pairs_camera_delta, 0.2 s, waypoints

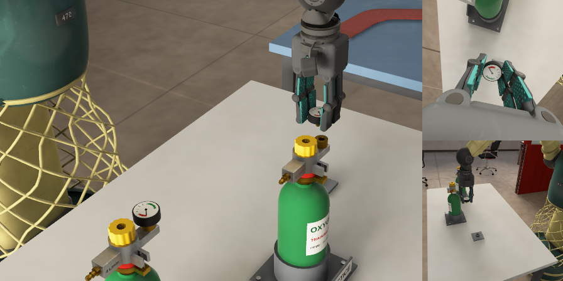R 188 -50 1094, 7 83 55, -78 -30 55, 35. Camera 820, -5 -83 -56

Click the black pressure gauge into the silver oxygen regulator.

position x=-4 y=-15 z=-47 rotation rx=-0.4 ry=+0.5 rz=+0.2 grip=-9
